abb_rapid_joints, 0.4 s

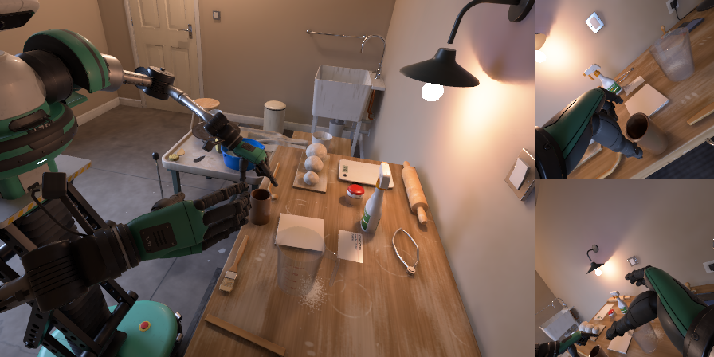R joints 24 37 -11 105 97 -39 21, 536 -120 388, 10 97 -22, 94 -2 34, 96, tips 15 -12 123, 21 106 124, 4 106 125, -13 107 122, -28 104 102. L joints 33 68 -48 110 -148 42 -133, 526 283 143, 26 -3 -97, -96 10 -26, 67, tips 15 9 124, 15 -103 125, 6 -43 74, -10 -40 66, -22 -39 60. Torso joints 405. Camera 699 -485 684, -16 82 -55, 97 22 6
T_ROB_R: MoveAbsJ [24.2,36.8,-10.6,104.9,97.0,-38.9,21.5], vmax, fine, tool0;
T_ROB_R: g_MoveTo 96.0;
T_ROB_R: Set_thumb [14.9,-11.9,123.1];
T_ROB_R: Set_index [21.1,105.6,124.2];
T_ROB_R: Set_middle [3.9,106.2,125.3];
T_ROB_R: Set_ring [-12.6,106.7,121.6];
T_ROB_R: Set_little [-28.2,104.3,102.2];
T_ROB_L: MoveAbsJ [32.5,68.0,-48.0,110.2,-147.7,41.6,-132.5], vmax, fine, tool0;
T_ROB_L: g_MoveTo 66.7;
T_ROB_L: Set_thumb [15.2,8.7,123.9];
T_ROB_L: Set_index [15.3,-102.6,124.7];
T_ROB_L: Set_middle [6.0,-43.4,74.1];
T_ROB_L: Set_ring [-9.8,-40.2,65.9];
T_ROB_L: Set_little [-21.5,-39.4,59.6];
Set_torso [404.9];

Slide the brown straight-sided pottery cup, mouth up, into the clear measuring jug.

T_ROB_R: MoveAbsJ [24.1,36.8,-10.5,105.0,97.0,-38.9,21.5], vmax, fine, tool0;
T_ROB_L: MoveAbsJ [34.4,63.1,-50.9,104.3,-144.0,43.9,-137.6], vmax, fine, tool0;
T_ROB_L: g_MoveTo 58.1;
T_ROB_L: Set_thumb [15.3,4.8,124.4];
T_ROB_L: Set_index [15.4,-97.1,125.2];
T_ROB_L: Set_middle [5.9,-43.1,74.6];
T_ROB_L: Set_ring [-9.8,-40.3,65.9];
T_ROB_L: Set_little [-21.4,-39.5,59.5];
